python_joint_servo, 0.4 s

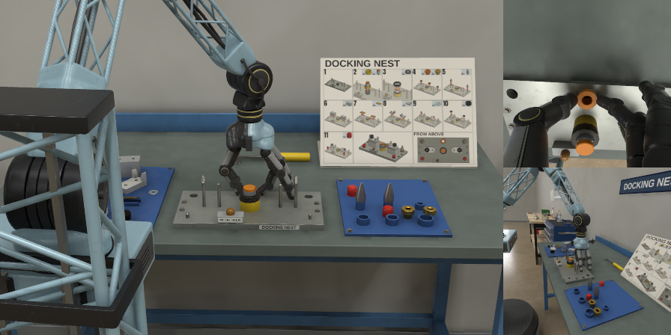R joints -2 35 -32 115 31 38 34, 600 -239 32, 1 0 -100, 10 -100 0, 30, tips 0 -28 175, 30 95 177, 0 26 178, -30 99 175. Torso joints 478. Base. Camera -911 -462 750, 91 13 -40, 14 -99 -1
arm.servo_j([-0.032, 0.613, -0.564, 2.006, 0.533, 0.662, 0.596])
arm.gripper.move(0.030)
arm.move_thumb(0.000, -0.028, 0.175)
arm.move_index(0.030, 0.095, 0.177)
arm.move_middle(0.000, 0.026, 0.178)
arm.move_ring(-0.030, 0.099, 0.175)
torso.move(0.478)
base.move(0.000, 0.000, 0.000)

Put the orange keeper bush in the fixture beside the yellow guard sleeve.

arm.gripper.move(0.031)
arm.move_thumb(0.000, -0.029, 0.175)
arm.move_middle(0.000, 0.027, 0.178)
